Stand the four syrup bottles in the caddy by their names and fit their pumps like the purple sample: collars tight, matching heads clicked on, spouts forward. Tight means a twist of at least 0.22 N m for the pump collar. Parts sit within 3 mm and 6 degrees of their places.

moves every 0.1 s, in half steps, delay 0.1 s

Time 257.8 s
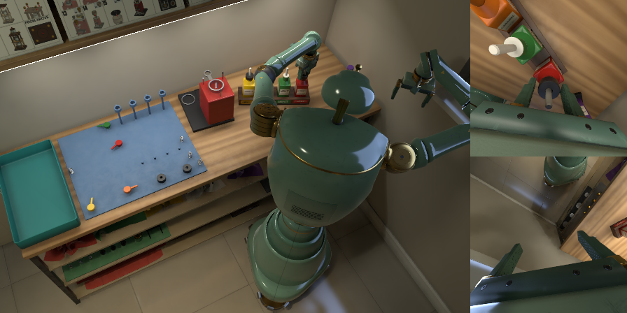C557 R685818533501600500405501532110e724780475 L596872618500600500549500587049e542824570

L500500498500392500500
L500498498500388500500
L500498500498390500500
L498500500498392498500
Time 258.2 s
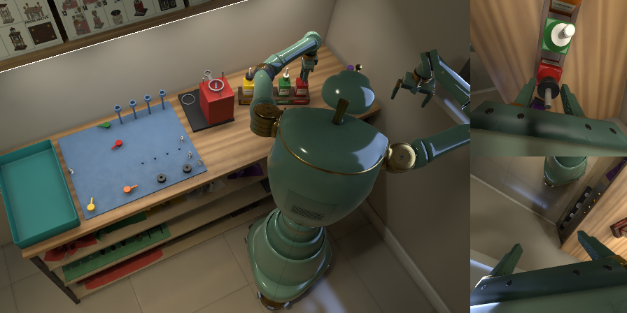C557 R685818533501600500405501532110e724780475 L596872618499600500477500597049e542821571

L498498500500390500500
L500498498500390500500
L500498498500390500500
L500498500500390500500
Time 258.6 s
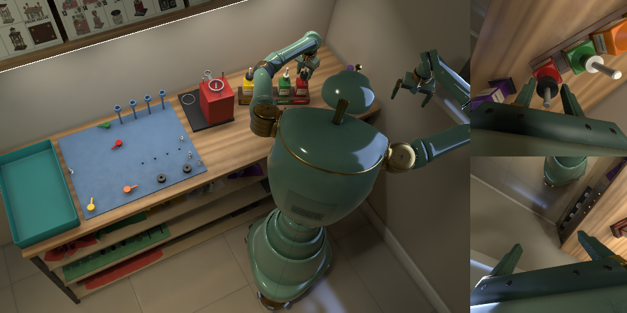C557 R685818533501600500405501532110e724780475 L596872618500600500407500537049e541819571

L500498500500390500500
L500500498500390500500
L498500498500390500500
L498500498500394498500
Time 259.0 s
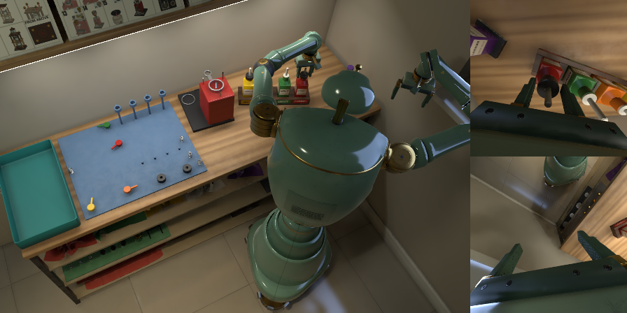C557 R685818533501600500405501532110e724780475 L596872618499600500411499455049e541816572

L498498500500406498500
L500498500500426500500
L500498498500458500500
L500498498
